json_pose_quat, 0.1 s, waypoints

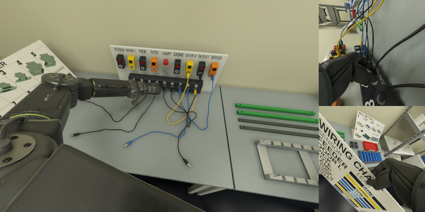R 288 -727 1273, -16 11 -98, 83 -52 -19, 0, tips 12 34 104, 17 44 105, 3 43 104, -11 41 102, -23 40 91. L 627 262 910, 71 19 -67, -26 97 0, 3, tips 13 -28 104, 13 -49 105, 6 -38 52, -9 -36 47, -18 -35 43. Base. Head 23 54. Camera 120 26 1532, 53 23 -81, 39 -92 0
{"right": {"position": [0.288, -0.727, 1.273], "rotation": [0.086, -0.870, -0.483, 0.044], "gripper": 0.000, "thumb": [0.012, 0.034, 0.104], "index": [0.017, 0.044, 0.105], "middle": [0.003, 0.043, 0.104], "ring": [-0.011, 0.041, 0.102], "little": [-0.023, 0.040, 0.091]}, "left": {"position": [0.627, 0.262, 0.910], "rotation": [0.401, -0.120, 0.907, 0.052], "gripper": 0.003, "thumb": [0.013, -0.028, 0.104], "index": [0.013, -0.049, 0.105], "middle": [0.006, -0.038, 0.052], "ring": [-0.009, -0.036, 0.047], "little": [-0.018, -0.035, 0.043]}, "base": [0.000, 0.000, 0.000], "head": [0.400, 0.951]}

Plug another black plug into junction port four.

{"right": {"position": [0.287, -0.727, 1.274], "gripper": 0.001, "thumb": [0.014, 0.063, 0.087], "index": [0.015, 0.021, 0.092], "middle": [0.003, 0.038, 0.102], "ring": [-0.010, 0.038, 0.101], "little": [-0.023, 0.041, 0.091]}, "left": {"position": [0.631, 0.264, 0.910], "rotation": [0.401, -0.120, 0.907, 0.053], "gripper": 0.000, "thumb": [0.013, -0.043, 0.099], "index": [0.015, -0.037, 0.100], "ring": [-0.008, -0.035, 0.047]}}
